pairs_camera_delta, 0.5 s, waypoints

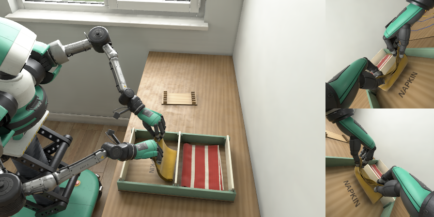R -31 195 1081, 33 59 73, 84 -55 6, 0, tips 17 39 126, 21 54 127, 3 52 127, -13 47 122, -28 49 109. L -22 126 1165, 31 83 46, -78 -5 62, 0, tips 16 -39 126, 21 -53 126, 7 -53 126, -13 -48 122, -28 -49 109. Base. Camera 975, 0 -75 -66

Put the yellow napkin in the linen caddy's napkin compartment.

R: position x=-12 y=+8 z=+7 rotation rx=-0.2 ry=-0.1 rz=+0.1 grip=+1 thumb thumb_x=+3 thumb_y=+47 thumb_z=-27 index index_x=-3 index_y=-27 index_z=-14 middle middle_x=+2 middle_y=-15 middle_z=-8 ring ring_x=+0 ring_y=+1 ring_z=+0 little little_x=+0 little_y=+0 little_z=+0 | L: position x=-10 y=+5 z=+7 rotation rx=+0.6 ry=+0.0 rz=+1.2 thumb thumb_x=+5 thumb_y=-46 thumb_z=-27 index index_x=-3 index_y=+28 index_z=-14 middle middle_x=-2 middle_y=+15 middle_z=-8 ring ring_x=+0 ring_y=+1 ring_z=+0 little little_x=+0 little_y=+0 little_z=+0 | base forward=+0 left=+0 turn_left=+0.0
